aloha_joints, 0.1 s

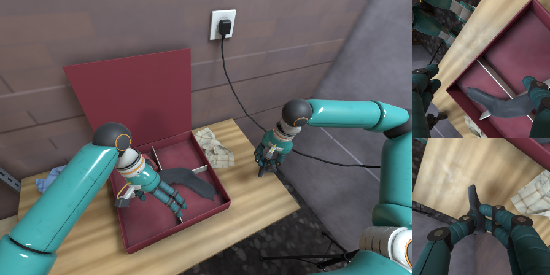R joints 136 87 -86 120 108 -87 35, 460 -225 884, 5 3 -100, 89 45 6, 0, tips 0 -8 146, 12 5 147, -12 5 148. L joints 121 67 -66 92 122 -101 -85, 486 144 906, -31 -22 -93, 76 54 -38, 120, tips 0 70 145, 12 -68 146, -12 -68 146. Torso joints 298. Base. Camera 252 190 1447, 53 -39 -75, -51 -85 8
[2.113, 1.167, -1.149, 1.610, 2.133, -1.767, -1.490, 0.95, 0.000, 0.070, 0.145, 0.012, -0.068, 0.146, -0.012, -0.068, 0.146, 2.374, 1.514, -1.496, 2.090, 1.893, -1.521, 0.617, 0.00, 0.000, -0.008, 0.146, 0.012, 0.005, 0.147, -0.012, 0.005, 0.148, 0.298, 0.000, 0.000, 0.000]

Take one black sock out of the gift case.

[2.113, 1.167, -1.149, 1.610, 2.133, -1.767, -1.492, 0.95, 0.000, 0.069, 0.145, 0.012, -0.067, 0.147, -0.012, -0.067, 0.147, 2.370, 1.491, -1.496, 2.088, 1.897, -1.521, 0.628, 0.00, 0.000, 0.007, 0.140, 0.012, -0.004, 0.142, -0.012, -0.007, 0.142, 0.298, 0.000, 0.000, 0.000]
